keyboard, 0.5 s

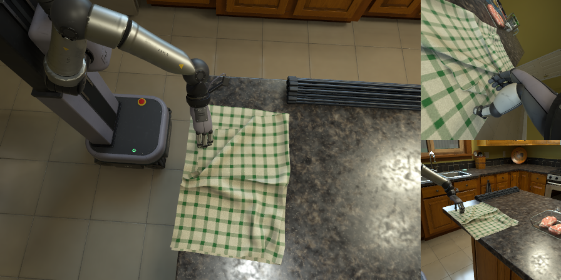R -18 821 305, -4 100 -5, 17 -4 -99, 58, tips 13 4 104, 18 74 105, 3 75 105, -10 75 102. Camera 1767, 0 95 33, 100 0 0

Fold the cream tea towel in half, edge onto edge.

> a1 f12
